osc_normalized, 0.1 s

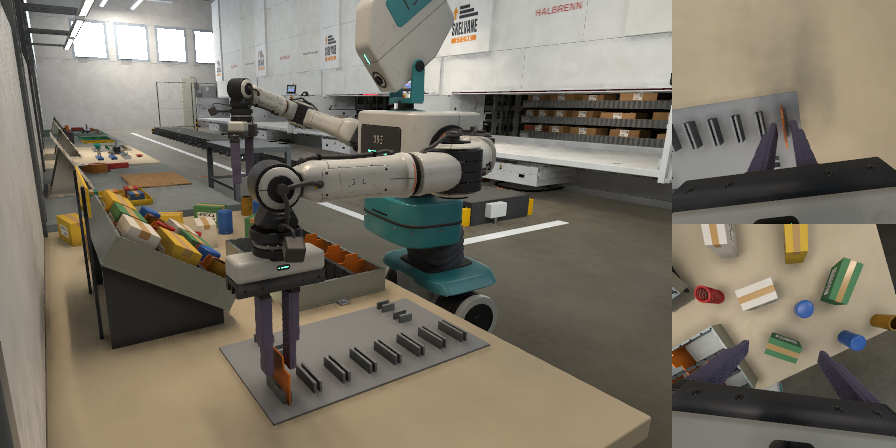R 413 -367 1037, 0 0 -100, -50 -87 0, 128. L 571 473 896, 0 0 -100, 99 12 0, 24. Base. Camera 747 1058 1259, -40 -88 -25, -91 41 1

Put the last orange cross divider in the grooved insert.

[0.000, 0.000, 0.000, 0.000, 0.000, 0.000, -1.00, 0.000, 0.000, 0.000, 0.000, 0.000, 0.000, 1.00, 0.000, 0.000, 0.000]
